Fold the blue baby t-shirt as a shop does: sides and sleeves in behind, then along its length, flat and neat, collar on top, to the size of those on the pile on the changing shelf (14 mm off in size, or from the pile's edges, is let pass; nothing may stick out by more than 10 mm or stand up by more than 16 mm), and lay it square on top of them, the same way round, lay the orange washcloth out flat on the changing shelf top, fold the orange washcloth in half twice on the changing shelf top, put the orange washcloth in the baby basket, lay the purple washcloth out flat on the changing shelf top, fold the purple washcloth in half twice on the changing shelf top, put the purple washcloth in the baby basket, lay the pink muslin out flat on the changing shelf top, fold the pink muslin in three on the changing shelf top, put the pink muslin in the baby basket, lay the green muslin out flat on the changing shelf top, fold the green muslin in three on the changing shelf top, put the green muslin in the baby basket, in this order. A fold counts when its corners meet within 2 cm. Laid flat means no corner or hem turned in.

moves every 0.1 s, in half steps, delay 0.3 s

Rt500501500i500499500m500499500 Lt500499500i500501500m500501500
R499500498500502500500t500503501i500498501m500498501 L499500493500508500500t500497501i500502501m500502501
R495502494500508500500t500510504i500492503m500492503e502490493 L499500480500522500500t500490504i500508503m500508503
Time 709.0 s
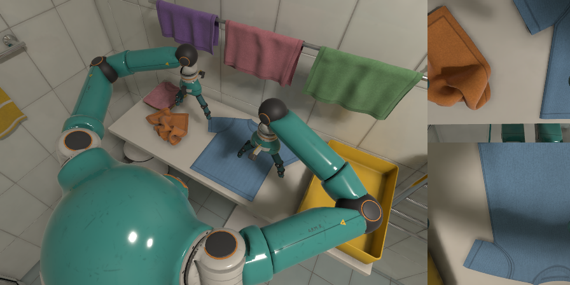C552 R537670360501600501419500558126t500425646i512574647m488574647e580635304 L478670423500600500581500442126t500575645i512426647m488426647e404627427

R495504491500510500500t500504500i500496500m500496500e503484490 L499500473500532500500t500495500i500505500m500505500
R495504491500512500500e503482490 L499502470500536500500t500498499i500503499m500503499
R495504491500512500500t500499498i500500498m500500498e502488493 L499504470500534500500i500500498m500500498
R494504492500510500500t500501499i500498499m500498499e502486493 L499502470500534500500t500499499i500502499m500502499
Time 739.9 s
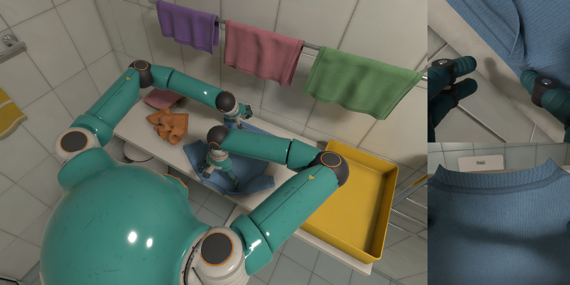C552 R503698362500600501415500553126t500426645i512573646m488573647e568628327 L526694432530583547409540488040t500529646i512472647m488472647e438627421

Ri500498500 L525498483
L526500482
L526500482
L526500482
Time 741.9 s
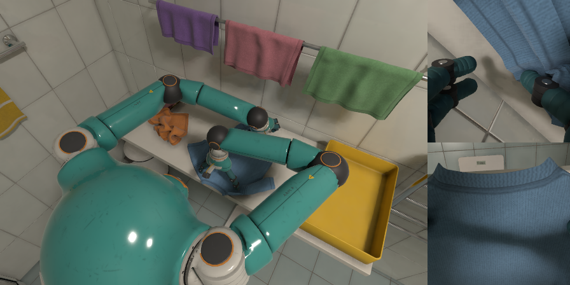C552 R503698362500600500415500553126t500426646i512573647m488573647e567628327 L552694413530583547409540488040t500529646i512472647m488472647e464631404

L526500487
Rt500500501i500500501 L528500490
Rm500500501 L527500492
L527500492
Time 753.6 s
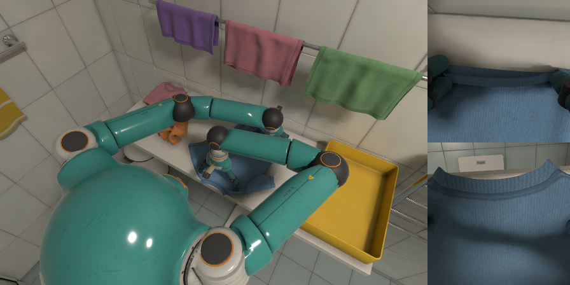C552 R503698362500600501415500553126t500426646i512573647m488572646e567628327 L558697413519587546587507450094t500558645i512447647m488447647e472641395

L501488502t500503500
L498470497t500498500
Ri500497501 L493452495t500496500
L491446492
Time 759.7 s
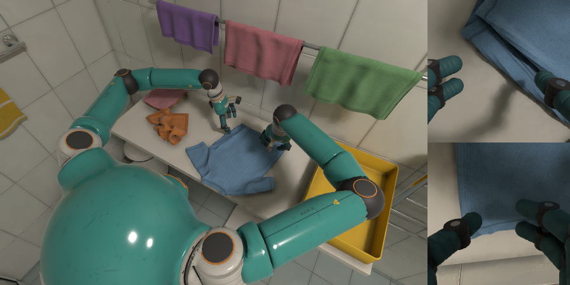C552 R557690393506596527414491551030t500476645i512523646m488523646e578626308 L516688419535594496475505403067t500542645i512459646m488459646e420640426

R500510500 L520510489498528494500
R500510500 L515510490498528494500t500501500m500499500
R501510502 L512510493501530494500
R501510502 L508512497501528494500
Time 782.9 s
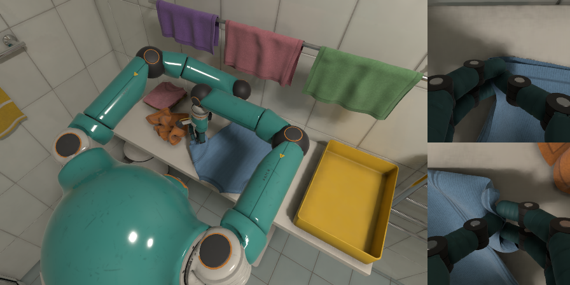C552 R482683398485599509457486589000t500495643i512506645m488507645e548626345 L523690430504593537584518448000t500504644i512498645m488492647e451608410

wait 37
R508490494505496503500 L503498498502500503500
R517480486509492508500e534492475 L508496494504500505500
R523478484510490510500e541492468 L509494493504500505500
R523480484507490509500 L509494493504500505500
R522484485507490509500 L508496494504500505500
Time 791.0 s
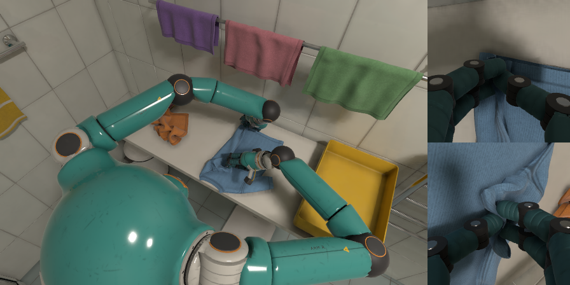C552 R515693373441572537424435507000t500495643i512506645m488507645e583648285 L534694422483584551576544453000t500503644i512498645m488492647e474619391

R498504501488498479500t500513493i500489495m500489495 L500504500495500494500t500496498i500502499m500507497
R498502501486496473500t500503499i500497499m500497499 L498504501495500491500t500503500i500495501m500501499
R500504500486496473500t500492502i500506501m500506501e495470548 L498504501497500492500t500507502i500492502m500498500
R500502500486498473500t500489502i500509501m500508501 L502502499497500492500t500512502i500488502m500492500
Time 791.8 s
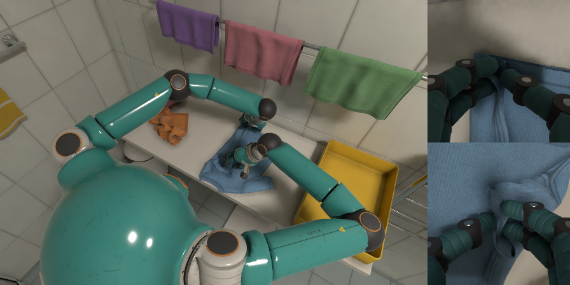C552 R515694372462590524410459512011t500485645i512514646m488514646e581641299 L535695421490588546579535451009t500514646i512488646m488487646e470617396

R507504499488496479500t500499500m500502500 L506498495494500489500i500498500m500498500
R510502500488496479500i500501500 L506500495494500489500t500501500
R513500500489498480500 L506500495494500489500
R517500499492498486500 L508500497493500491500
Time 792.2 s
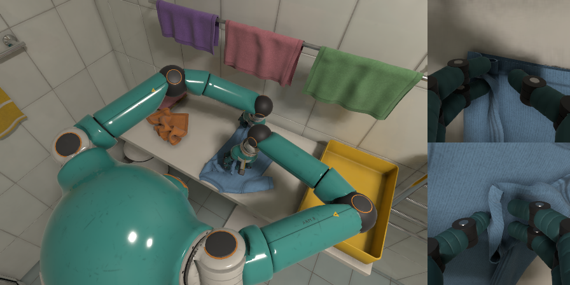C552 R517695372475596516405473513016t500483646i512516647m488516647e580638305 L536695421496590543582528450016t500517645i512484646m488484646e468616398

R523500497495500491500t500499500i500501500 L508500494494500492500t500501500i500499500m500499500
R530500499497500492500 L509500493495500491500
R534500498497500492500m500501500 L509498493495500491500i500499500
R533500497495500494500 L509496493494500492500
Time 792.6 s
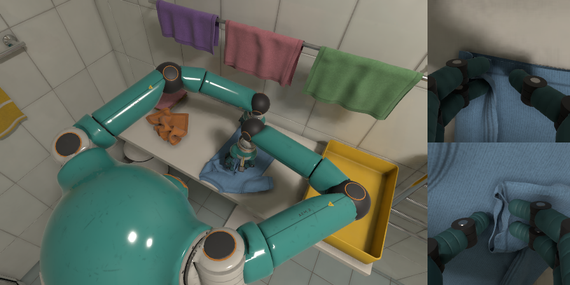C552 R521695372487599508402486513018t500482646i512517647m488517647e577635311 L537695419503593538584519448018t500518645i512483646m488483647e465615401

R528500493495500494500t500499500i500501500 L509498493495502494500t500501500i500499500m500499500
R524496491 L507494492497502492500
R520492489i500501500m500501500 L507490492498500491500t500501500i500498500m500499500
R516484488500498500500 L507482492498500491500
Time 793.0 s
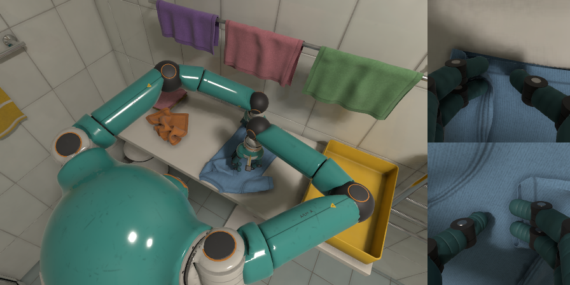C552 R528695371492600505401492514020t500481646i512518647m488518647e578634309 L540694418508594534584512447020t500519645i512483646m488482647e464615402

R516478488t500499500i500501500m500501500 L505480491498500494500t500501500m500499500
R515472490 L503474490498500494500
R515466490500498500500t500498500i500501500m500501500 L503470490499500493500t500501500i500499500m500499500
R513462490 L501464492498500491500
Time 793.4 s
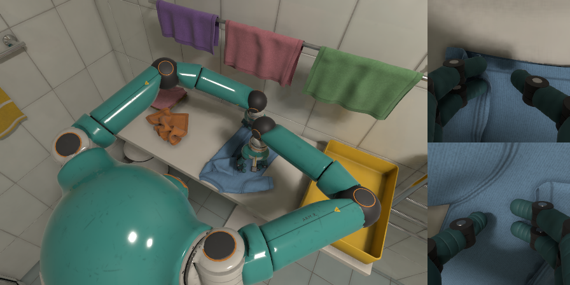C552 R532692368493600505401492513021t500480646i512519647m488519647e580632305 L541691416514593533585506447022t500520646i512481646m488481647e462612403

R511462491 L500466490498500494500
R506476495 L501478494
L500492497499500498500
hold
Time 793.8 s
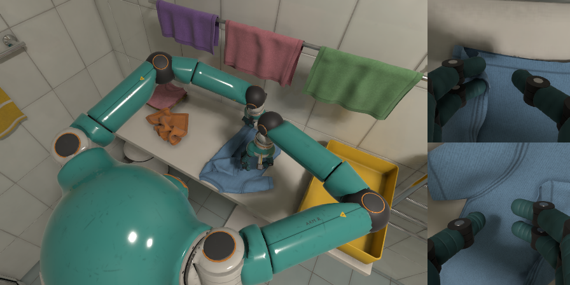C552 R535684366493600505401492512024t500479646i512520647m488520647e581628302 L541684414519593532585501447024t500521646i512480646m488480647e459608404

hold
R500500500
hold
R499498508503500498500t500501500i500499500m500499500 L501502502
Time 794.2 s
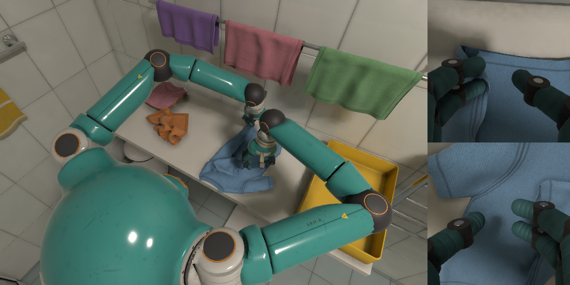C552 R535683366493600505401492512024t500479646i512520647m488520647e581627302 L541683413520593531585500447024t500521646i512480646m488480647e458607405

R492496529507500492500e492490525 L500506503498500501500
R486492547510500490500t500503499i500498499m500498499 L498510504497500502500
R484492554510500490500i500499500m500498500 L498512507497500502500
R486494552511500488500t500503499i500498499m500498499 L498510507497500502500
R486496550511500488500t500506498i500496499m500496499 L497510505495500504500
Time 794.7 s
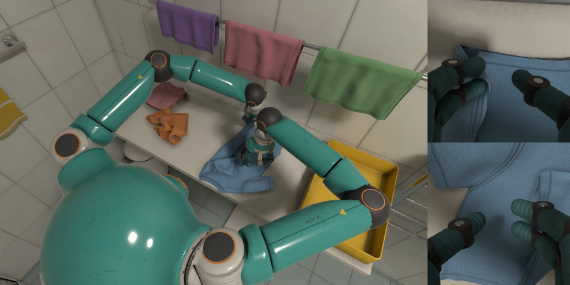C552 R534682372497600509401496512022t500480646i512519647m488519647e579626306 L541684414519593530585500447024t500521646i512480646m488480647e459608405

R487496548511502488500t500501500i500499500m500499500 L497512505
R487496548511502488500t500506498i500495499m500495499 L498514504496500501500
R487498548513500487500t500498501i500501501m500501501 L499512506496500501500
R488500546513500487500t500504499i500496499m500496499 L498510507497500502500
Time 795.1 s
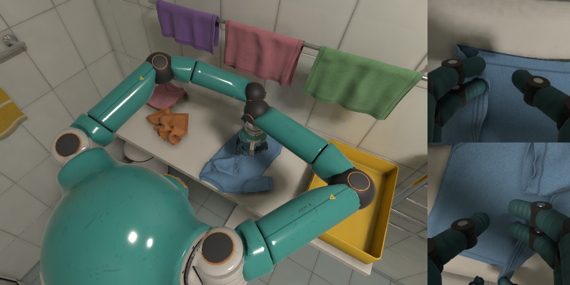C552 R531681383505599516401503512014t500484644i512516646m488516646e575626316 L541686415517595528585501447024t500521646i512480646m488480647e459610405

R486500544513502490500t500498502i500500501m500500501 L497512505495500504500
R488500543513502490500t500503499i500497499m500497499 L498512504
R489502544513500490500t500499501i500500501m500500501 L498514507497500502500
R488508546514500489500t500503499i500497499m500497499 L498514507495500504500
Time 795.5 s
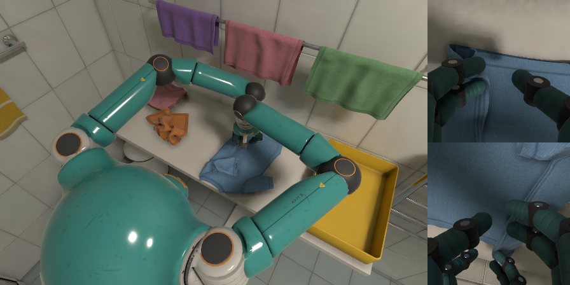C552 R529681393514596525402511514010t500486644i512514646m488513646e570626323 L540689416515596525585500447024t500521646i512480646m488480647e459613406

R488514546517500489500t500499501i500500501m500500501 L498514507494500502500
R489520544517500489500t500503499i500498499m500498499 L499516508494500502500
R491524540515500490500t500500501i500500501m500500501 L498514507495500504500
R492528532517500492500t500502500i500498500m500498500 L499512506495500504500
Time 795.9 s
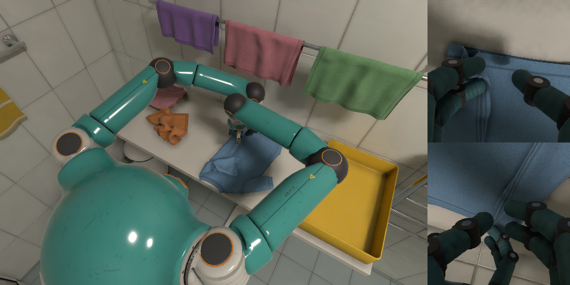C552 R527682402521592533403517515008t500487645i512512646m488512646e566626328 L540692417513597522585501447024t500521646i512480646m488480647e459615406

R496528521514500492500t500499501i500500501m500500501 L498508504497500502500
R499526508509500495500
R500524503m500501500 L500500500498500501500
R501522502
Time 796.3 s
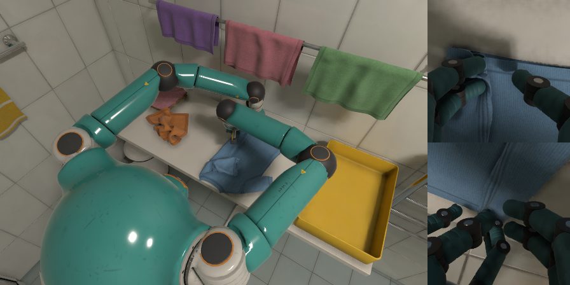C552 R525687410527586543404522517006t500488645i512512646m488511646e563630333 L539694419511598518585500447024t500521646i512480646m488480647e460618406

R501522502
R501524502e498506501
R500522500
hold
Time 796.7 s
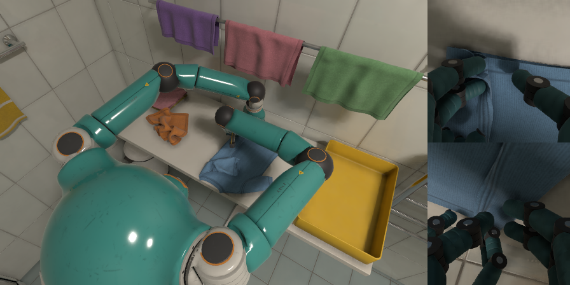C552 R525692411528585545404522518008t500487645i512512647m488512647e562634334 L539695419510598517585501447024t500521646i512480646m488480647e461619406

hold
hold
R500504500
hold
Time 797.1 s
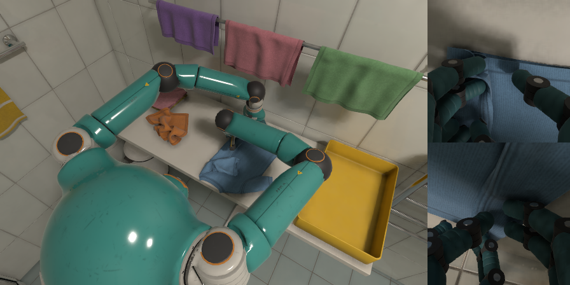C552 R525695411528585545404522518008t500487645i512512647m488512647e562635334 L539695419510598517585501447024t500521646i512480646m488480647e461619406

R500504500i500501499
R502504499 L500498500502500499500t500501500
L501494502503500498500
Ri500502501 L504490505506500495500i500499500m500499500
L505484506506500495500
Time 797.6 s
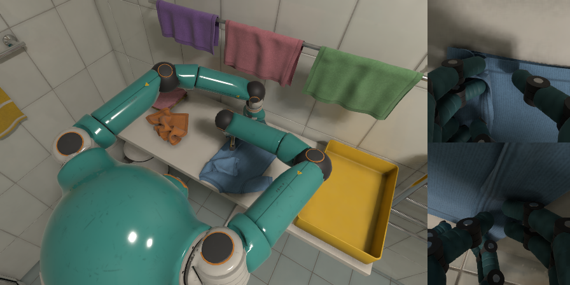C552 R525696411528585545404522518007t500487645i512511646m488512647e562635334 L539695419510598517585501447024t500521646i512480646m488480647e461619406

L505480509509500495500
Ri500502502 L505478509509500495500
L505478506511500494500
L506476508509500493500
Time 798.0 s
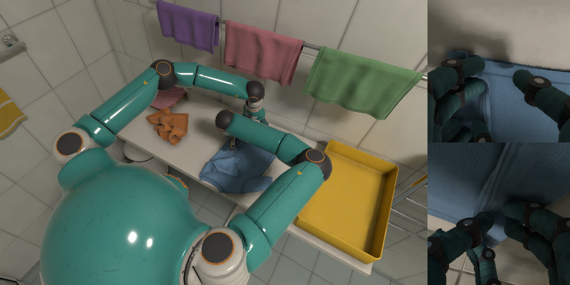C552 R525696411528585545404522518008t500487645i512511646m488512647e562635334 L540691420514596523585500447026t500522646i512479646m488479647e459616407

Ri500503502 L507476505509500493500e495474497
R501504502 L507474505511500494500
L507476505511500494500
L504484505
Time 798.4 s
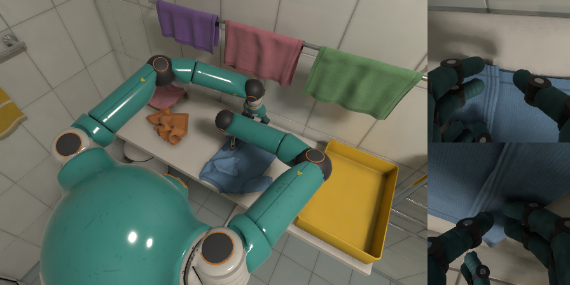C552 R525696411528585545404522518007t500487645i512511646m488512647e562635334 L541686422519594530585500447026t500522646i512479646m488479647e458612406

Ri500504501
hold
hold
R499484496497508505500t500499500i500506502m500501500 L500498500
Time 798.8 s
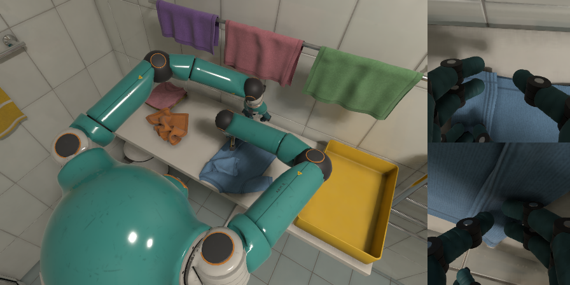C552 R525696411528585545404522518007t500487645i512511646m488512647e562635334 L542683422521592534585500447026t500522646i512479646m488479647e458609406

R498468488494516512500t500498500i500507502m500502500 L502496499t500499500m500501500
R497460487495520517500i500505501 L500496497i500501500
R498466484494522518500t500498500i500500499 L502496496
R499476483497528515500t500499500i500498499 L502498496
R499482480498532514500t500499500m500501500 L503500495
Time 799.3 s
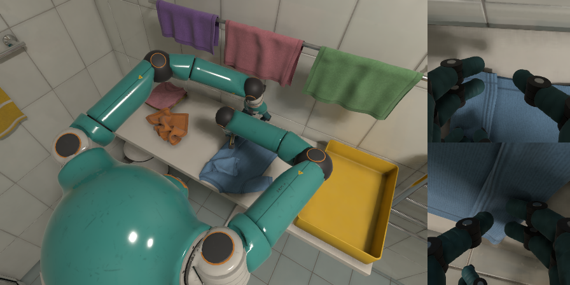C552 R525692410527587542404519523011t500486645i512515648m488513647e562634334 L542683422521592534585500447025t500522646i512479646m488479647e458609406

R498486476500536513500 L503502495
R502486473500536513500m500501500 L506500495
R503488469500536513500 L508500494
R507488467500536513500t500499500m500501500 L508500491498500501500
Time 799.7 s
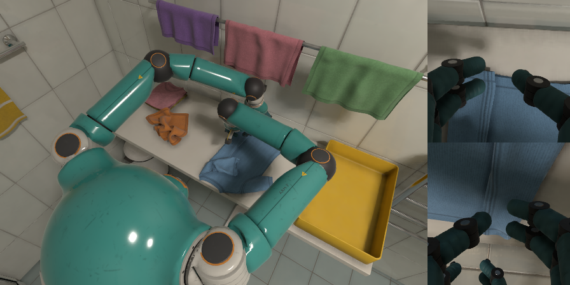C552 R525687406524591535409508541013t500484646i512515647m488514647e563632333 L543682421521592534585500447024t500521646i512480646m488480647e458608405

R507488467500536513500e513492484 L508502491
R507488464500534513500i500501500 L509500493
R508490463500534513500 L509500493
R510492461500536513500t500499500m500501500 L510500490
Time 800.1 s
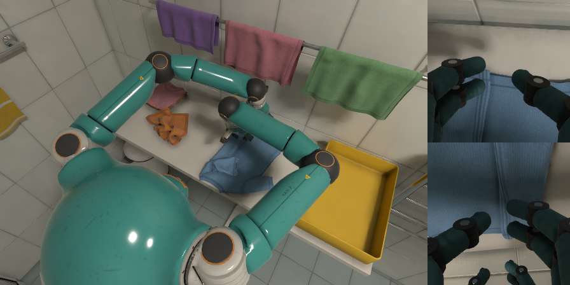C552 R525684399523593529423499564014t500484646i512515647m488515647e565632331 L544682420521592534585500447024t500521646i512480646m488480647e460609404

R511492463500536513500 L513500490498500501500
R511492463500536513500i500501500 L513500490
R511494463500536513500 L513502490
R513492464500534513500t500499500m500501500 L513500490
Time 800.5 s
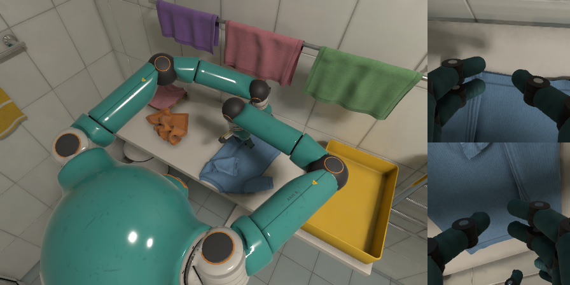C552 R527682390521595523446491584016t500483646i512516647m488516647e569631325 L546682418520592533585500447024t500521646i512480646m488480647e462610402

R513494464500534513500 L511500488
R514496466500536513500i500501500m500501500 L510500490498500501500
R513498469500536513500 L513500490
R513498472500536513500t500499500m500501500 L511500491
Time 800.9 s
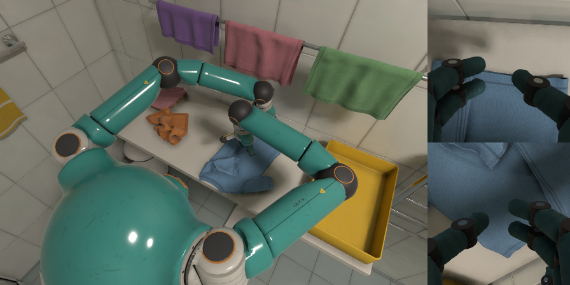C552 R530680382517597519471486595018t500482646i512517647m488517647e573632319 L549682416520592533585500447024t500521646i512480646m488480647e465611400

R514498476500536513500 L511500491
R514498479500534513500 L510500490
R513500482499534508500 L510500490
R513500482499536506500i500501500e508492481 L511500491498500501500
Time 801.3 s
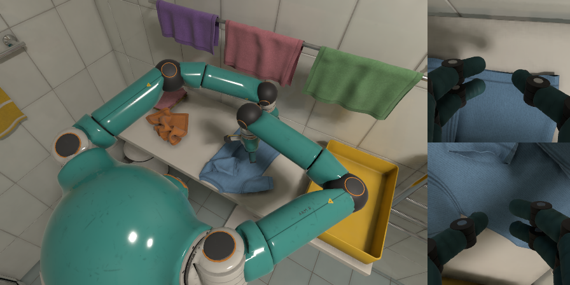C552 R532679375512598516499484599019t500481646i512517647m488518647e577633312 L551682414519593532585501447024t500521646i512480646m488480647e467612398

R512500483498538504500 L511500491
R513500484498538504500 L510502490
R513502484498536504500 L510504490
R513502484498536504500t500499500m500501500 L510502490
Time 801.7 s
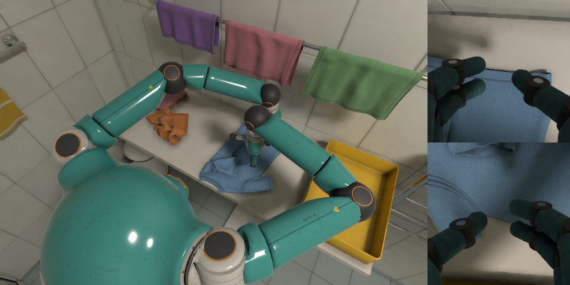C552 R535679371509599513526485595020t500481646i512518647m488518647e579632308 L554682411519593531585501447024t500521646i512480646m488480647e469613395

R512502486498536504500 L510502490
R512502486498538504500 L510502490498500501500
R512504486498538504500 L510504490
R512504486498536504500 L511506491
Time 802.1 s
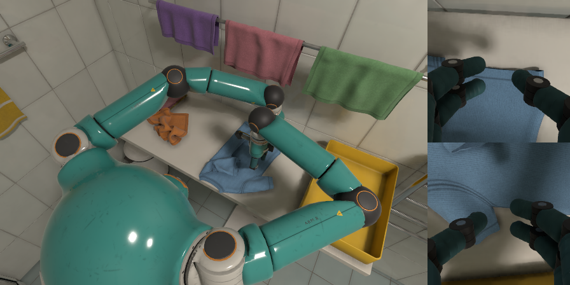C552 R538680367509599509552487585021t500480646i512518647m488518647e580632305 L556683409519593531585501447024t500521646i512480646m488480647e471614393

R512504486498536504500 L511506491
R512504486498538504500 L511506488
R513506487498538504500 L510504490
R513506487500536503500i500501500m500501500 L510504490
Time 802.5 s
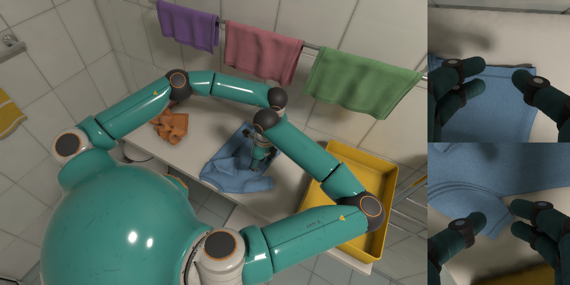C552 R540680364508600506573490567022t500480646i512518647m488519647e581633302 L558684407518594531585501447024t500521646i512480646m488480647e474616391

R511506488501536504500 L511506488497500500500
R511506488499536506500 L511506488
R511508488498538504500 L510506490
R513508490498538504500t500499500 L511506488
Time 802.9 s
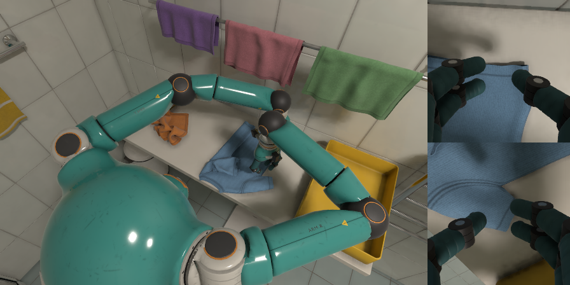C552 R543682361506600503589493544022t500480646i512519647m488519647e582633299 L560685405518594530585501447024t500521646i512480646m488480647e476618388

R511510491498536504500 L511506488
R511510491498536504500 L511506488
R511510491498536504500 L510506490498500501500
R509510493498534504500e503496485 L510506490
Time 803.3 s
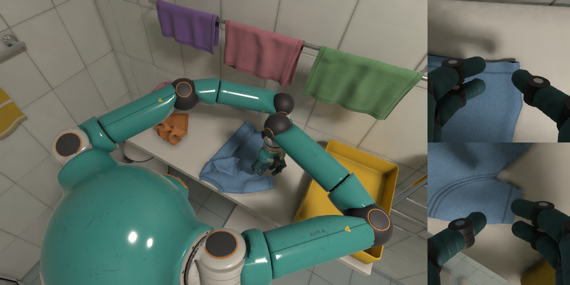C552 R545683359503600501598497518023t500479646i512519647m488520647e582634295 L562686402518594529585500447024t500521646i512480646m488480647e478620385

R506508495500522503500
L503502498
hold
L500500500
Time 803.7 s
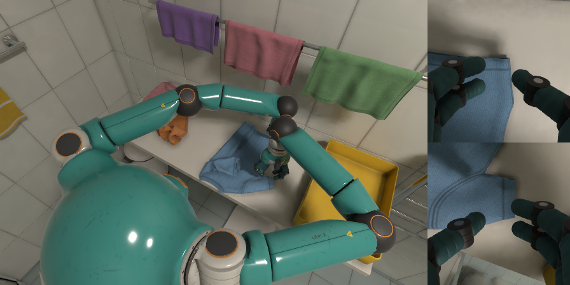C552 R547685357500600500600500493023t500479646i512519647m488520647e583634292 L564687400518594529585500447024t500521646i512480646m488480647e480622382

R500504500 L500502500501500502500
R502522499 L500514500505498506500
R505540496 L500528500506496511500
R505544496 L502528499507494512500
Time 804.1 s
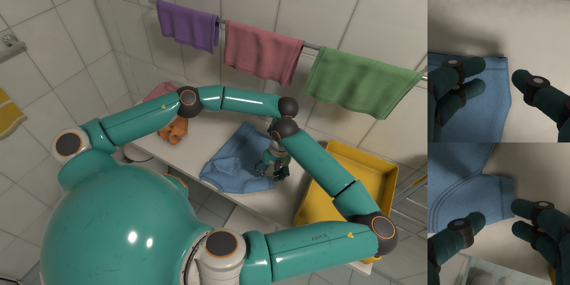C552 R547686357500600500600500491023t500479646i512519647m488520647e583634292 L565687400518594529585500447024t500521646i512480646m488480647e480622382

R503534498 L502518499507496509500
R502518499 L498508497
R500506500
L500498503500498500500
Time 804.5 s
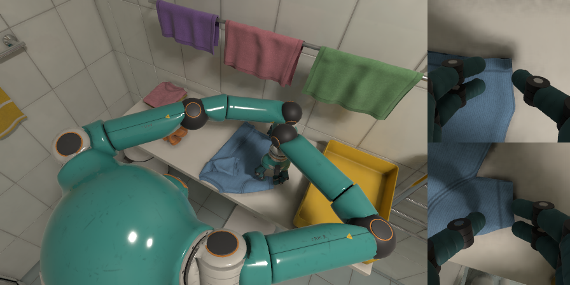C552 R548693356500600500600500491023t500479646i512519647m488520647e583638291 L565692400510594533586509450024t500521646i512480646m488480647e485632370

hold
hold
R500500500
hold
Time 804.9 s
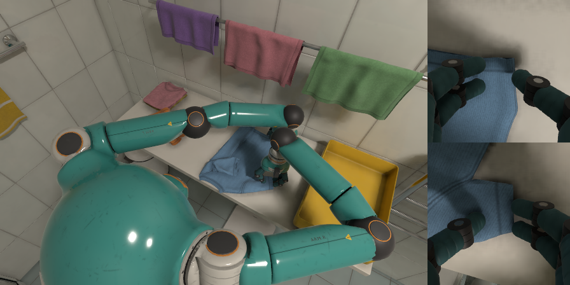C552 R548695357500600500600500491023t500479646i512519647m488520647e583638291 L564693400508594534586510451024t500521646i512480646m488480647e486633368

hold
R500498500 L500498500e498490514
R500496500 L500496500e495486529
Re505510503 Le496488537
Re508516504 Le496492537
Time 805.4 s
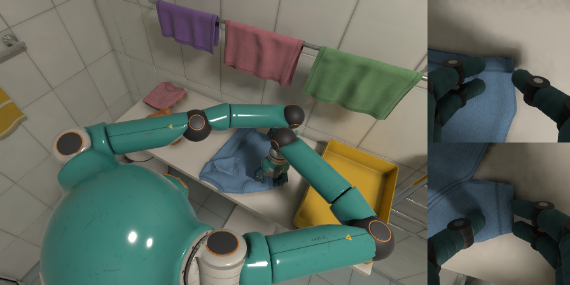C552 R548695356500600500600500491023t500479646i512519647m488520647e583638291 L564692400508594534586510451024t500521646i512480646m488480647e486632369

Re508522507 Le498498532
Re508524507 L502498499e498502527
R503498500e508522507 L502498499e498504520
R500502500e505520506 L500500500e497506512
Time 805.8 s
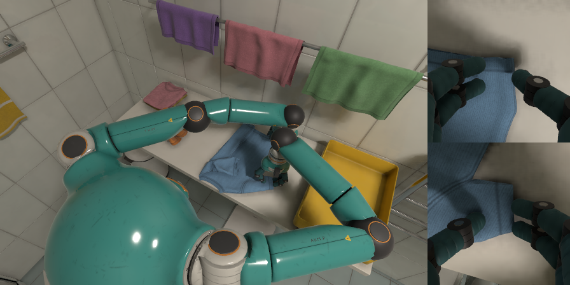C552 R548695356500600500600500491023t500479646i512519647m488520647e585642292 L564693400508594534586510451024t500521646i512480646m488480647e485631376

R500502500e502512503 L500500500e496506508
R500500500
hold
hold
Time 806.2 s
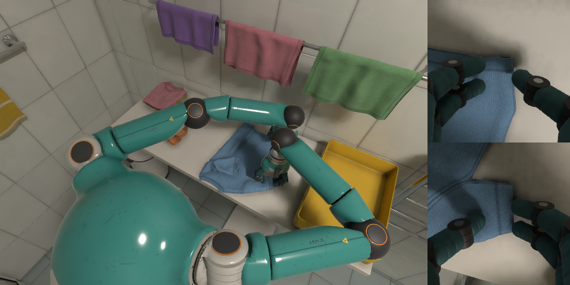C552 R548695356500600500600500491023t500479646i512519647m488520647e586646293 L564692400509593534586510451024t500521646i512480646m488480647e485632380

R500502500 L500502500
hold
R500502500 L500504500
R500508500 L500512500501500502500
R500512500 L500520500502500503500
